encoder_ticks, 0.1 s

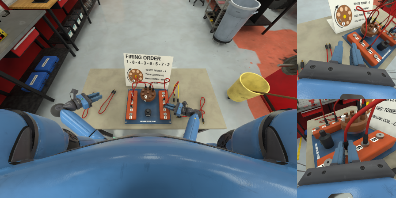R joints 28 -11 92 -104 91 -100, 410 -147 90, 41 88 -23, 91 -42 1, 14. L joints 53 -1 115 67 -105 110, 429 349 223, 66 -61 -44, -68 -73 0, 23. Torso joints 806. Base. Head 0 63. Camera 90 0 832, 46 0 -89, 0 -100 0
2368,1917,3100,868,3083,913,14,2648,2039,3353,2816,854,3295,23,806,0,0,2048,2048,2765

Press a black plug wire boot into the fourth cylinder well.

2359,1914,3115,851,3075,930,0,2646,2041,3351,2815,855,3296,23,805,0,0,2048,2048,2764
